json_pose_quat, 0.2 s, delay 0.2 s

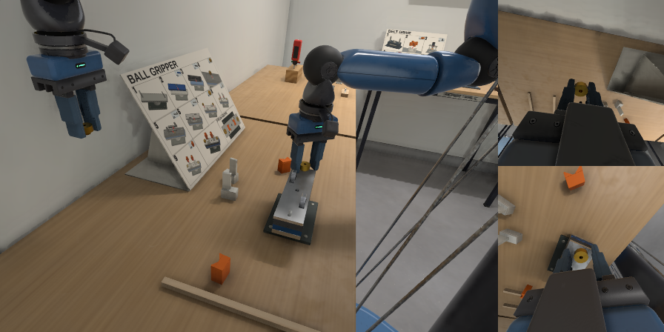R 317 -120 93, -1 -1 -100, -81 -59 1, 39. L 696 109 208, 0 0 -100, -2 -100 0, 25. Base. Camera 292 459 426, 23 -82 -52, -95 -30 6
{"right": {"position": [0.317, -0.120, 0.093], "rotation": [0.005, 0.892, -0.453, -0.003], "gripper": 0.039}, "left": {"position": [0.696, 0.109, 0.208], "rotation": [0.002, -1.000, 0.011, -0.001], "gripper": 0.025}, "base": [0.000, 0.000, 0.000]}

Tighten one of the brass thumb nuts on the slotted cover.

{"right": {"position": [0.317, -0.118, 0.094], "rotation": [0.006, 0.999, -0.035, -0.001]}, "left": {"position": [0.696, 0.109, 0.209], "gripper": 0.019}}
